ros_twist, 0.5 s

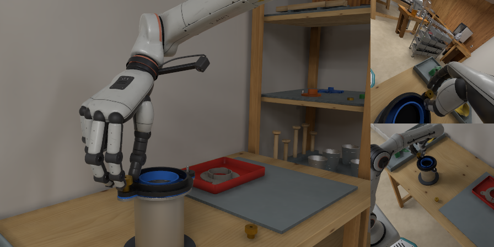R 594 232 188, 1 3 -100, -33 94 3, 32, tips 22 39 177, 34 92 178, 9 93 178, -14 57 94, -30 55 85. Base. Camera 27 574 404, 74 -64 -18, -65 -76 0

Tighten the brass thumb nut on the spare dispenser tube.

twist: {linear: {x: -0.002, y: 0.000, z: -0.003}, angular: {x: 0.02, y: 0.00, z: 0.32}}
gripper: {position: 0.015}
thumb: {thumb_x: 0.001, thumb_y: 0.010, thumb_z: 0.000}
index: {index_x: -0.001, index_y: -0.004, index_z: 0.001}
middle: {middle_x: 0.000, middle_y: -0.013, middle_z: 0.000}
ring: {ring_x: 0.000, ring_y: 0.000, ring_z: 0.000}
little: {little_x: 0.000, little_y: 0.000, little_z: 0.000}
cmd_vel: {linear: {x: 0.000, y: 0.000}, angular: {z: 0.000}}
